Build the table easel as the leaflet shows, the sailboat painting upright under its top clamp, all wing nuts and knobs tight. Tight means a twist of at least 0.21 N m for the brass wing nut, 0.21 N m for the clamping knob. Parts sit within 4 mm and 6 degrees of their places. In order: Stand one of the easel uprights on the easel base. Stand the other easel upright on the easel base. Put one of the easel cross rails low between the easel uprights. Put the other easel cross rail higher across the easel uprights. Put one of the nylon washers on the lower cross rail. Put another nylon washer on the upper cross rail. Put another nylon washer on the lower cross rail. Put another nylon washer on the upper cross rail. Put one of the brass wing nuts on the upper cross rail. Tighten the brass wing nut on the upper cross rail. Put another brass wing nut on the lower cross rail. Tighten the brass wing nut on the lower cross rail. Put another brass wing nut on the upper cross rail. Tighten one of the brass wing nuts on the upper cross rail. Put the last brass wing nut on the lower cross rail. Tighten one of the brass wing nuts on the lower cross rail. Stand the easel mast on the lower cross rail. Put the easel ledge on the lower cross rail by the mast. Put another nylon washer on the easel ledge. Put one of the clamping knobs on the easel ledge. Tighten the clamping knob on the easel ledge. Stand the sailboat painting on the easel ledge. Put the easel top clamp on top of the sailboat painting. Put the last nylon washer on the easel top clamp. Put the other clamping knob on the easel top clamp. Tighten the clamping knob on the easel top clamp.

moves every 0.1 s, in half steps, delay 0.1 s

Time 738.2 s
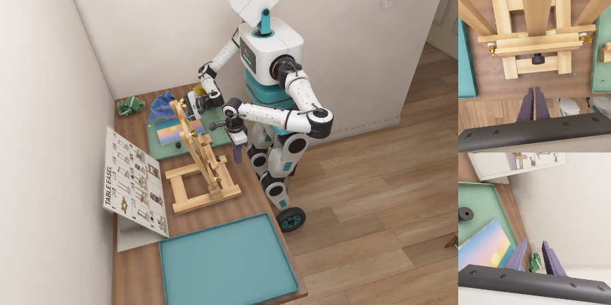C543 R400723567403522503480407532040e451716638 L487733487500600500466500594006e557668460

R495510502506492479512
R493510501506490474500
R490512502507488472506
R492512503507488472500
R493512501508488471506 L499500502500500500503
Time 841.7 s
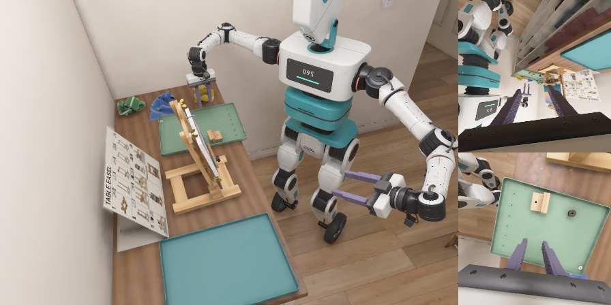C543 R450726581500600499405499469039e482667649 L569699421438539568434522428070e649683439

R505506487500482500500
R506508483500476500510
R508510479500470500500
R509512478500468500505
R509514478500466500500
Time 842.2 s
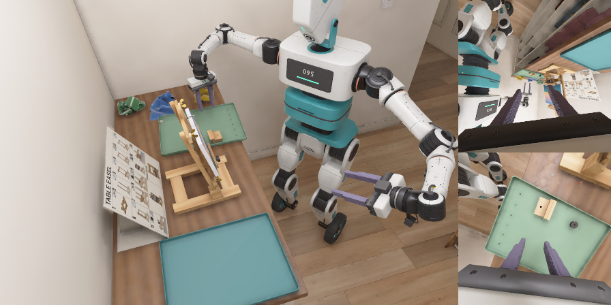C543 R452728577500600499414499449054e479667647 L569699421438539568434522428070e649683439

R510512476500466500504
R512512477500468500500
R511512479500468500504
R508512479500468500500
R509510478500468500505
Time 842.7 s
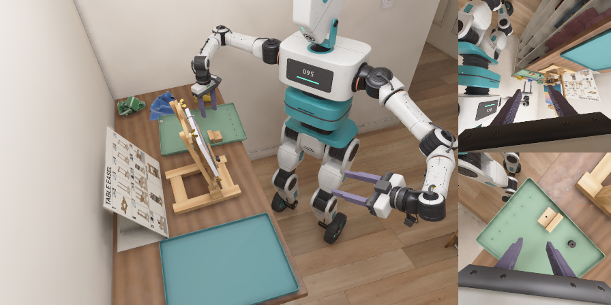C543 R454732571500600499434500425062e476667643 L569699421438539568434522428070e649683439

R510508476500468500500
R510508476499468502504
R511510479499466502500
R510510480500466500500
R510512480500468500500
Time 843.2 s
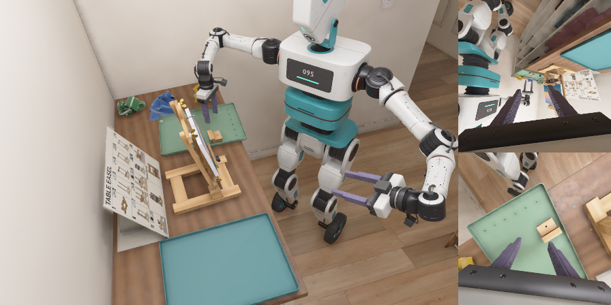C543 R457734565500600499460499408071e472668639 L569699421438539568434522428070e649683439

R509514478498468499500
R508516479498468499500
R507516481500468500504
R506516483500468500500
R505516482500468500500
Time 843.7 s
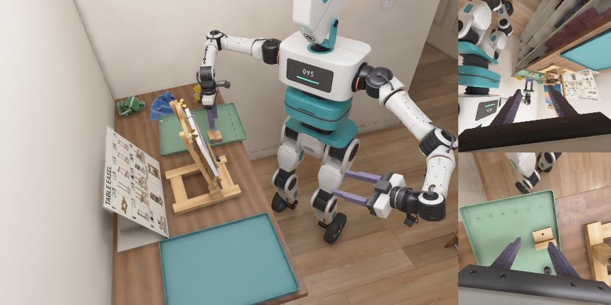C543 R460738559500600499490499400071e469669634 L569699421438539568434522428070e649683439

R505516480500468500500
R507516481500468500500
R507514481500470500500
R508514484500472500500
R505510489500480500500
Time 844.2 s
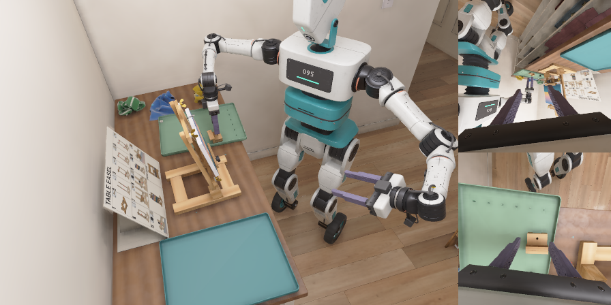C543 R461743554501600500520500402075e466670629 L569699421438539568434522428070e649683439

R504506493498488499503
R502502496498494499500
hold
R500500500499500502494
hold
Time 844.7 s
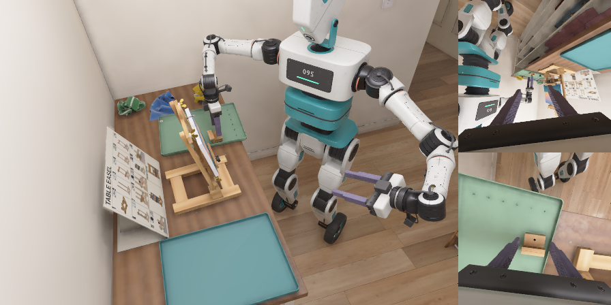C543 R462744553501600499528499404078e465671628 L569699421438539568434522428070e649683439

R500500500500500500500
R500500500501500498504
hold
hold
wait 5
R500506500
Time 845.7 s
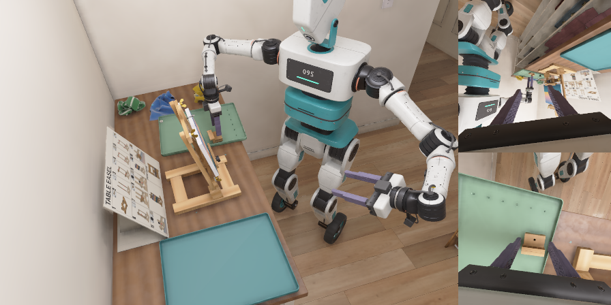C543 R462744553501600499528499404072e465671628 L569699421438539568434522428070e649683439

R499514502e498494499
R499524502
R499530502
R501532503
R500526500
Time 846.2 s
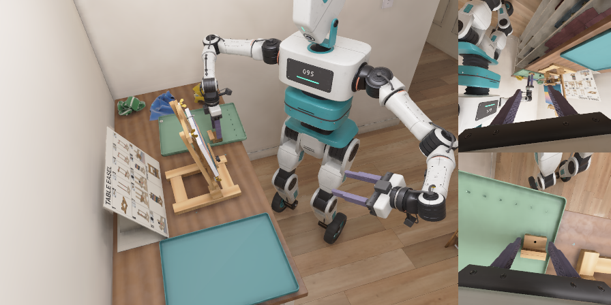C543 R462750553501600499528499404072e465671627 L569699421438539568434522428070e649683439

R503522499
R502518501
R499514502
R497512501
hold
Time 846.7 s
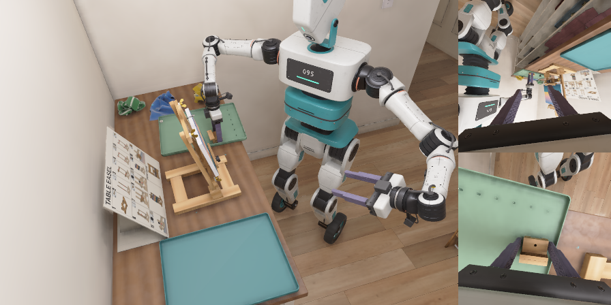C543 R462755553501600499528499404072e465672627 L569699421438539568434522428070e649683439

hold
hold
R500500500499500502493
hold
hold
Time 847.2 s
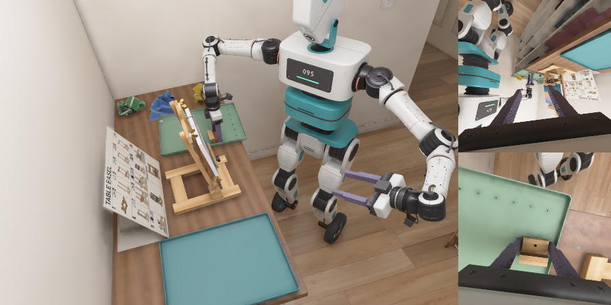C543 R462755553500600499528499404072e465672627 L569699421438539568434522428070e649683439

R500500500500500500504
R500500500500500500493
hold
R500500500500500500493
hold
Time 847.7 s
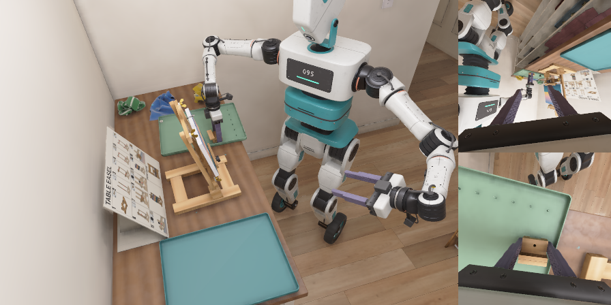C543 R462755553500600499528499404063e465672627 L569699421438539568434522428070e649683439

hold
R500500500500500500493
R500500500500500500504
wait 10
R498492499
R498482499
R499468497
R499456497
R502452496500504500500
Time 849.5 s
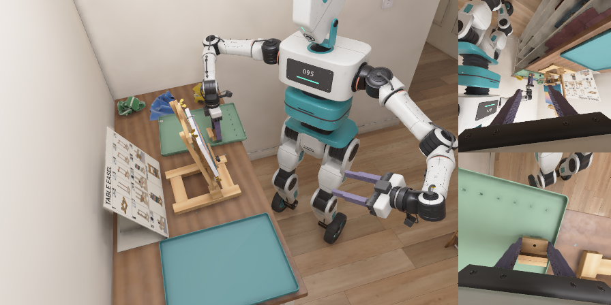C543 R462750553500600499528499404063e465671627 L569699421438539568434522428070e649683439

R503452495499510502500
R503454490496518503500
R502456483494526504500
R503460481494530504500
R505462480493532505500
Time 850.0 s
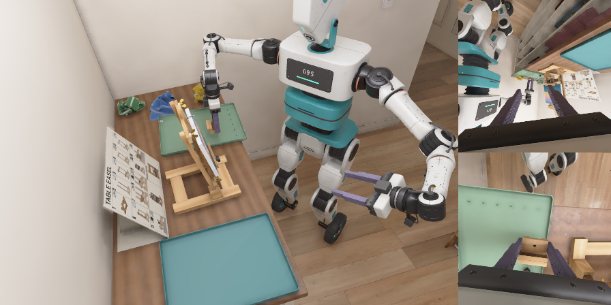C543 R462737550497600495513496401063e465669628 L569699421438539568434522428070e649683439

R508462479493532505500
R507460477493532505500
R505462478493532505500
R505462478493532505500
R505462478493534505500
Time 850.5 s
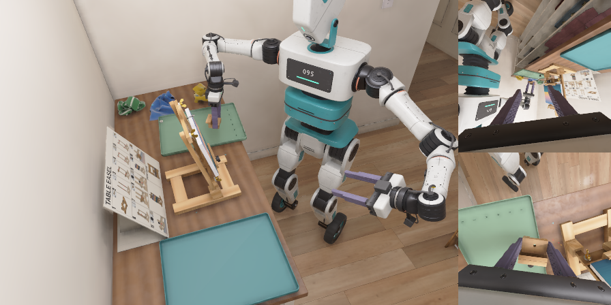C543 R464727544490599490482489402063e463668625 L569699421438539568434522428070e649683439

R503464477493534505500
R502464479493532505500e492484480
R501464480493532505500
R503462481493532505500
R503464481491532504500
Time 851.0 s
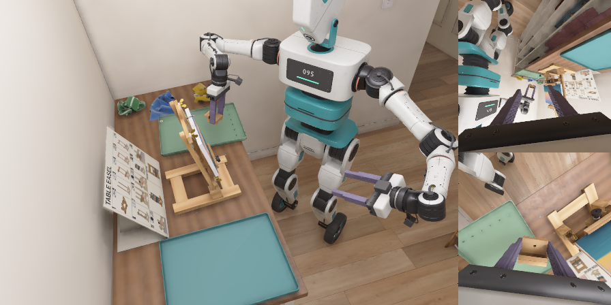C543 R465717539481597488454480414063e461665619 L569699421438539568434522428070e649683439

R504464479491532504500
R505462480493532505500
R506462479493534505500
R506464479493534505500
R505462482493532505500
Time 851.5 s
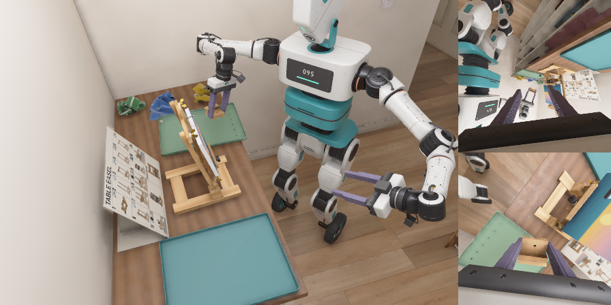C543 R466707533473595487431472434063e458661610 L569699421438539568434522428070e649683439

R504462484492532507500
R502466483488530505500e501470476
R503468481486528506500
R503470481481528506500e504474488
R501472480479526505500
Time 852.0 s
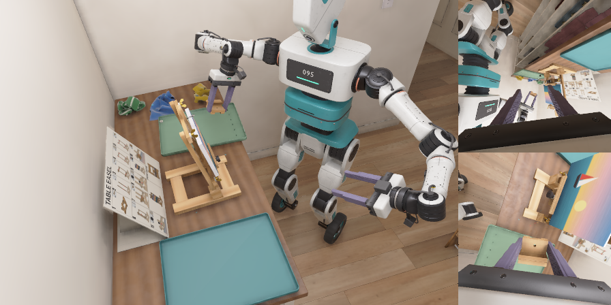C543 R468697528464592486417461460063e458655602 L569699421438539568434522428070e649683439

R501472480479524507500
R504470479479524507500e503478490
R502468479479524507500e506468492
R500468478477524506500
R501470480477524506500
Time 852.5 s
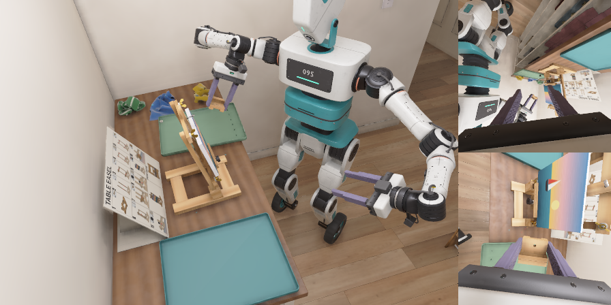C543 R468689523454586477413451490063e459648599 L569699421438539568434522428070e649683439

R500472482477524506500e506474488
R501472485479524507500e511462492
R501470485479524507500e513460491
R499470484479524507500e515462488
R499470484477526506500
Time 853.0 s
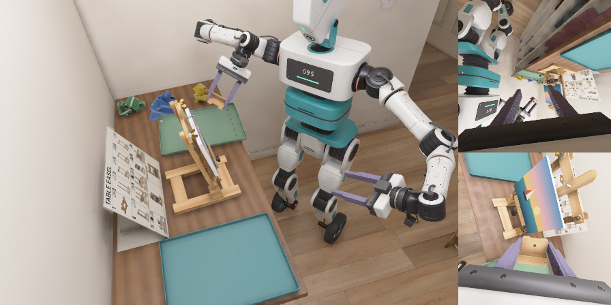C543 R468681518443577472418447520063e461640596 L569700421438539568434522428070e649683439

R500470482477526506500e513466479
R499472479479524507500e520458479
R498472481479524507500e523454480
R499470484478524509500e525456481
R499470484476524508500e528454480
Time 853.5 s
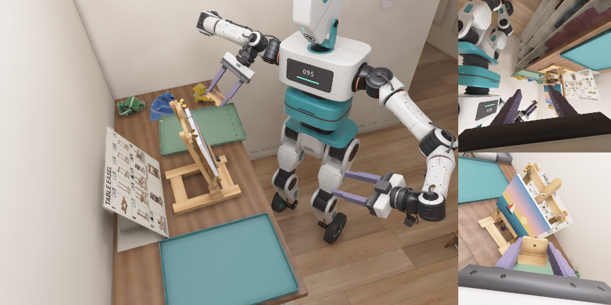C543 R468673513432567471430450550063e466630591 L569699421438539568434522428070e649683439

R501470485477524506500e531456480
R502470483477524506500e534454477
R499472479479522507500e537456476
R493476474476520508500e535460475
R489484468473518509500e531468473
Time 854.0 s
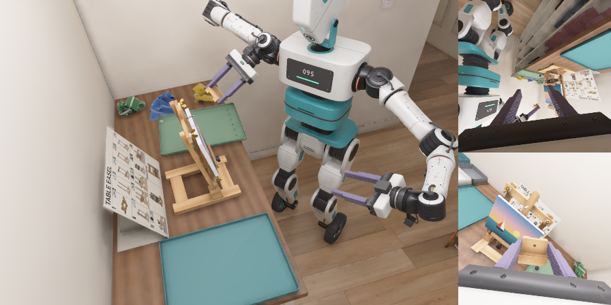C543 R468665508421556475447460575063e474617585 L569699421438539568434522428070e649683439

R485492459472514511500
R481496450471512512500
R476500445471510512500
R475502447470510514500e510506449
R476502450469510513500
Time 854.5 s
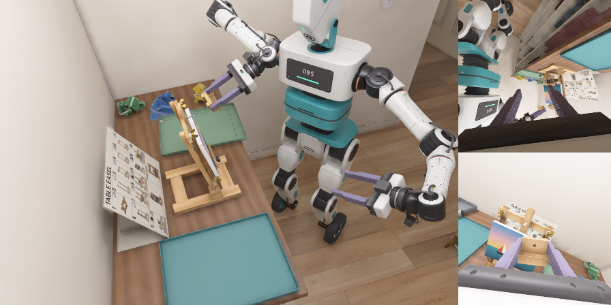C543 R463664495413541473461477589063e479614574 L569700421438539568434522428070e649683439

R478502451470510511500
R478504455474510512500
R478504460478508512500
R480504469483504507500
R481504484489502504500e502508487
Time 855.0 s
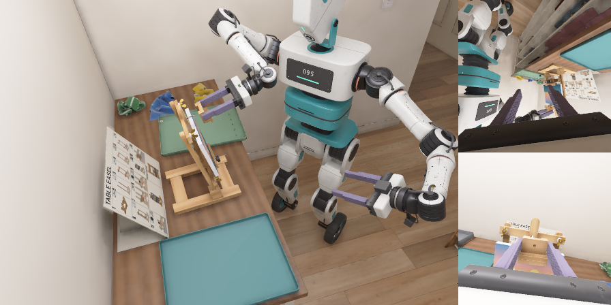C543 R457665483407524473472497596063e482618560 L569700421438539568434522428070e649683439

R486504493
R491502495
hold
hold
hold
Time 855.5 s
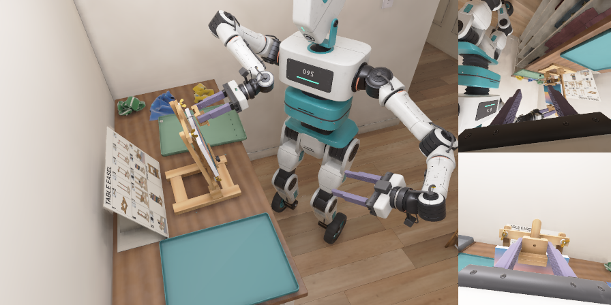C543 R454666481407523473472500596063e481620559 L569699421438539568434522428070e649683439

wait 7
R498500499
hold
R495502497
R493500496
R493500496
R495502497
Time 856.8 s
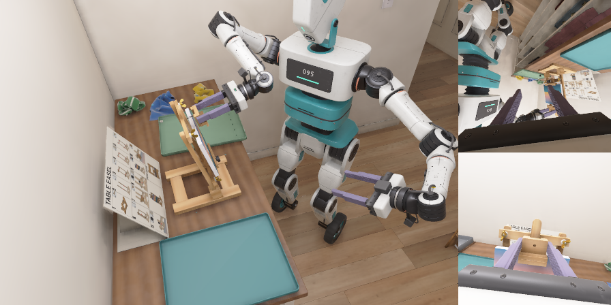C543 R453666480406523473472500596063e481620559 L569699421438539568434522428070e649683439

R494502499501500503500
R494500499
R496500500
R496500500
R496500500
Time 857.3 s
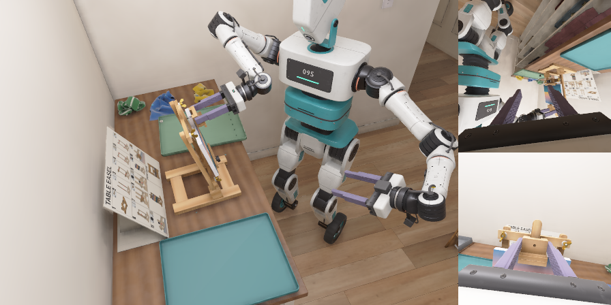C543 R451666480406522473472499596063e481621559 L569699421438539568434522428070e649683439

R496500498
hold
hold
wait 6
R498500499
R496500498
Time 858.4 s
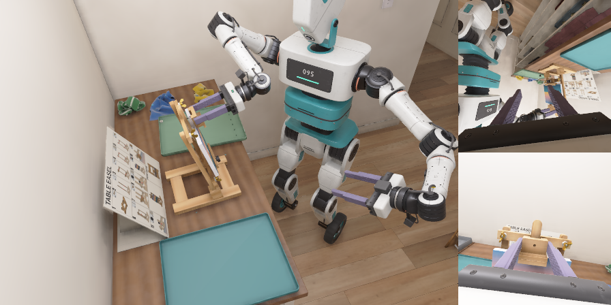C543 R451666480406522473472499596063e481621559 L569699421438539568434522428070e649683439

R494502499
R492502498498500499500
R490502497
R490502497
R492502498
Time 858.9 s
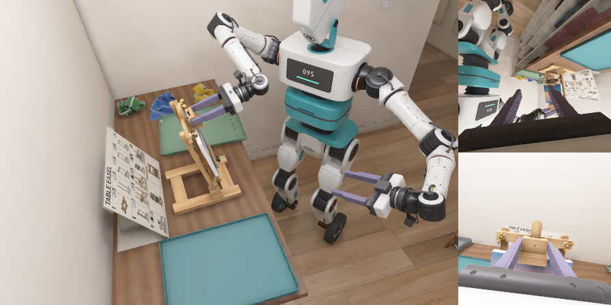C543 R449666479406522473472500596063e480621559 L569699421438539568434522428070e649683439

R492502498
R494502499
R496502498
R498500499
hold
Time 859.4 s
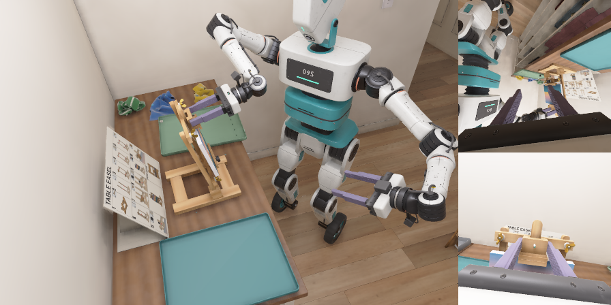C543 R447667478406522473472500596063e479622559 L569699421438539568434522428070e649683439

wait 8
R498502499
R495502497
R493502496501500498500
R492502498
R494500499
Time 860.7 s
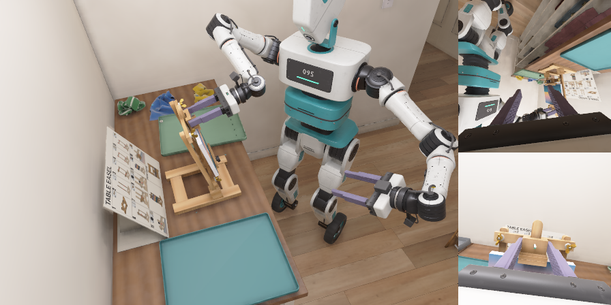C543 R446667478406523473472500596063e479623559 L569699421438539568434522428070e649683439

R496500498
R496500498
hold
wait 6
R499502502500500500514
R499502502500500500513
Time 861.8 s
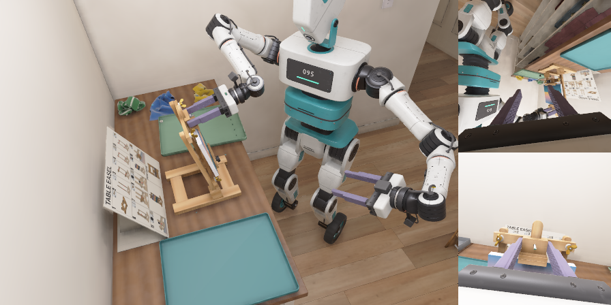C543 R445667478407523473472500596063e478623560 L569699421438539568434522428070e649683439

R498500499
R498500499
hold
hold
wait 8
R508498502e507492499
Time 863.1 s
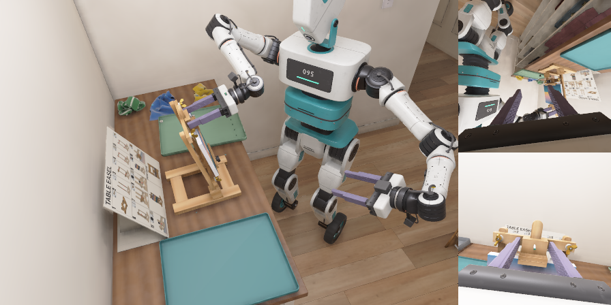C543 R445668478407523473472500596076e478623560 L569699421438539568434522428070e649683439

R515496505
R525492508
R531492509500500500503
R539494511501500498500
R542496515503498495495
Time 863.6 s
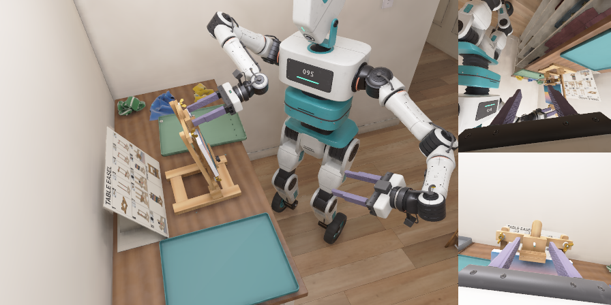C543 R450666480407523473472500596076e480621560 L569699421438539568434522428070e649683439

R542500519508498488500e507484513
R539504524513496482500
R538508531516496477500
R537512534518494473493
R538512535519494471500
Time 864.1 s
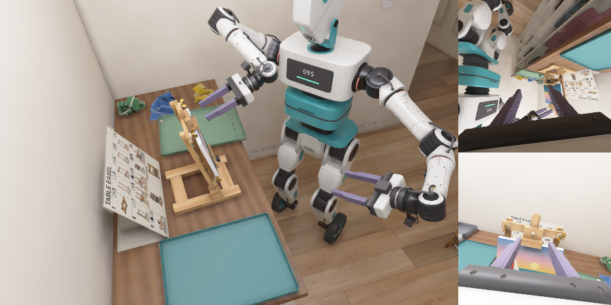C543 R461667486411537472469495595071e481618564 L569699421438539568434522428070e649683439

R539510533519494471493e495492531
R544510533518494473500
R545512534518494473495
R540512536521494472500
R531512536518496473497
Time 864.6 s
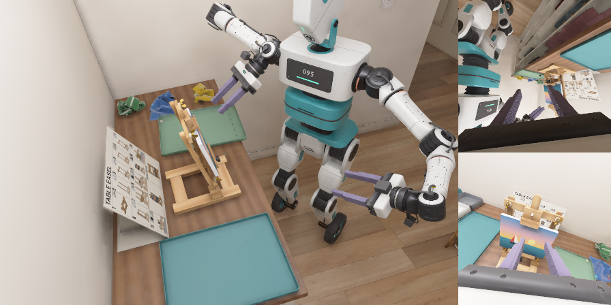C543 R473670495426562476460487591052e478617572 L569699421438539568434522428070e649683439

R511518539514498478500
R489526544510500480500
R468534551506504483500e468526554
R454540555503506486496
R452540554501506489500
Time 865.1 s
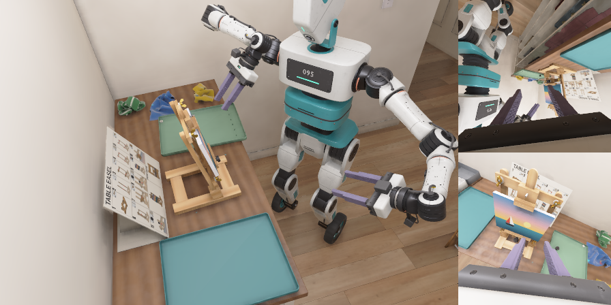C543 R473676507440579483456485588049e472621582 L569699421438539568434522428070e649683439

R452542554501506489500
R452540554502506487500
R451540556504506488497e484542566
R452540554503506490500
R455538553501506489500
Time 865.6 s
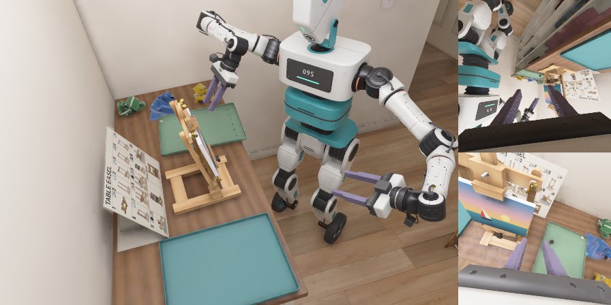C543 R460687522449585487459489591042e464633600 L569700421438539568434522428070e649683439

R454538555502506487500
R452538554502506487497
R452538554501506489500
R452536554503506490500
R453536553503506490500e511534546
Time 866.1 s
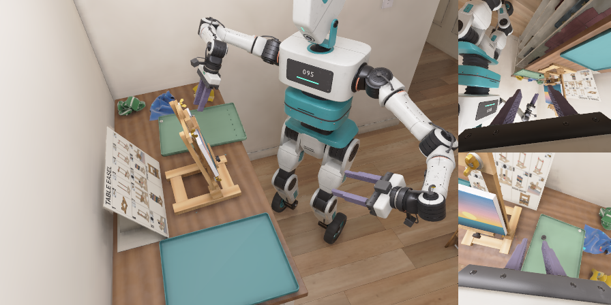C543 R447697537458590491463492592039e463647617 L569699421438539568434522428070e649683439

R454536551501506489497
R452536550501506489500
R452538550504504488500
R452538550504504488500
R454536551501506489496
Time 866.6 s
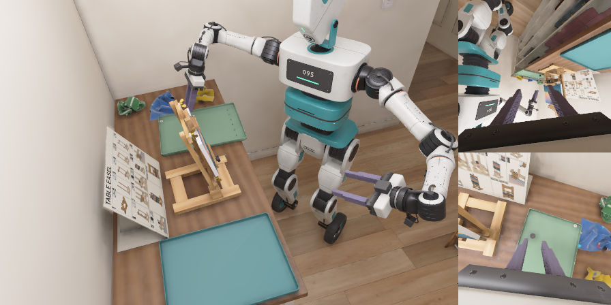C543 R434708550468595494466494594036e466656628 L569699421438539568434522428070e649683439

R456536552501506489500
R454536551501506489500
R451538552501506489500
R451538553503506490497
R451536556503506490500
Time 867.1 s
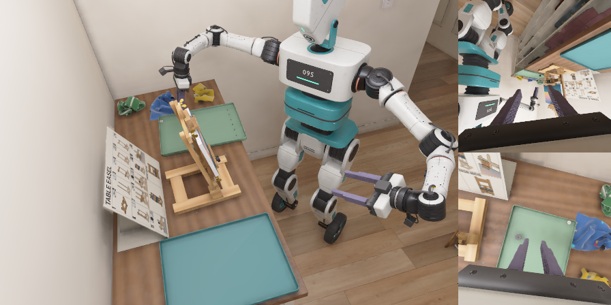C543 R421718564479598497471497596032e468662633 L569699421438539568434522428070e649683439

R452534554501506489500e500498500
R452534554501506489500
R453536553503506490497
R452540550503504490500
R451540549503504490500
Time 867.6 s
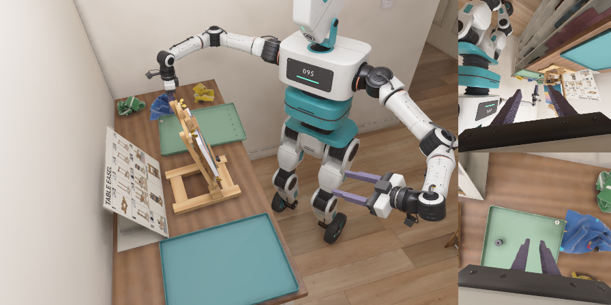C543 R407728579490599499476498597026e467662632 L569699421438539568434522428070e649683439

R451538547502506492500
R455536545502506492500
R456536538501504494500e479494453
R458538530500502496503
R461538520
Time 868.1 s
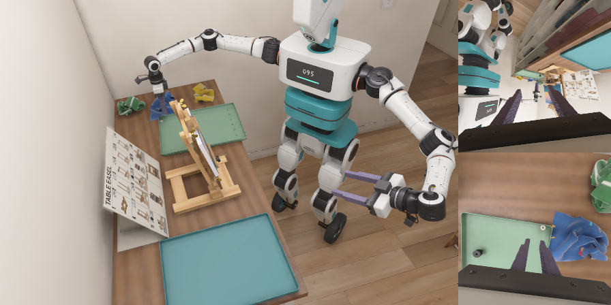C543 R395738591500600501480499598026e462661622 L569700421438539568434522428070e649683439

R470540514
R479532510
R487520504501500503503
R493510501501500503495
R497502501
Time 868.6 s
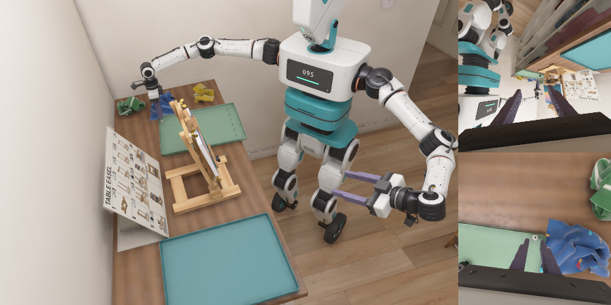C543 R387747594500600501480499598029e458665612 L569699421438539568434522428070e649683439

R499500502500500500500
hold
hold
hold
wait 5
R501504498
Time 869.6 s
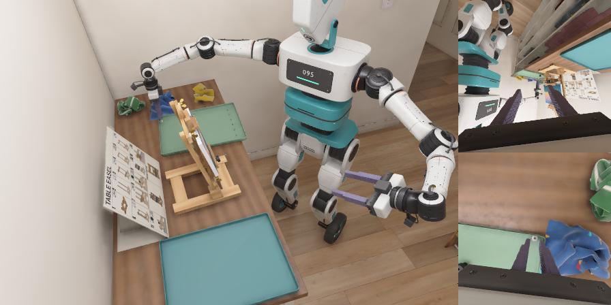C543 R387748595500600501480499598024e458665611 L569699421438539568434522428070e649683439

R501512498
R499518497
R498522499
R500522500
R499520502
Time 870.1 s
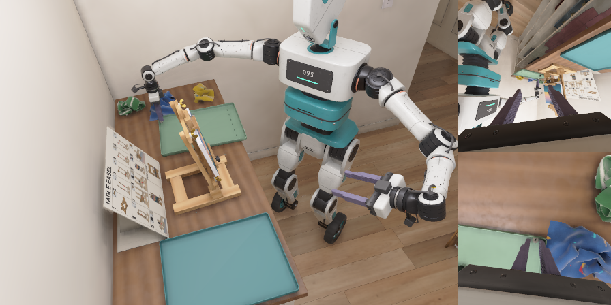C543 R387752594500600501480499598024e458667610 L569699421438539568434522428070e649683439

R499518502
R501518503
R502514501
R500510500
hold
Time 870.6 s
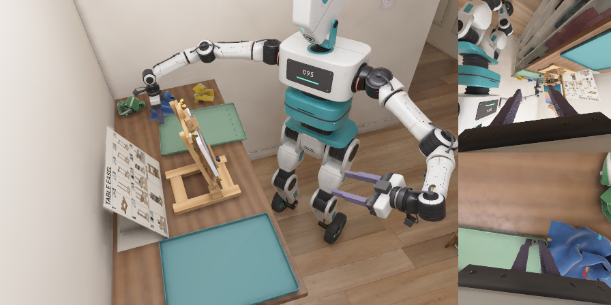C543 R387756595500600501480499598024e458669609 L569699421438539568434522428070e649683439

hold
hold
R500500500500500500496
hold
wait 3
R500500500500500500496
